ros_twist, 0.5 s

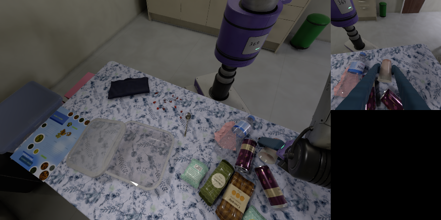R 709 -234 40, -23 44 -87, 88 47 0, 59. Camera 794 -712 720, -52 10 -85, 27 96 -5

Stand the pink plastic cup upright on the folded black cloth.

twist: {linear: {x: 0.000, y: -0.067, z: 0.215}, angular: {x: -0.15, y: -0.22, z: -0.09}}
gripper: {position: 0.058}
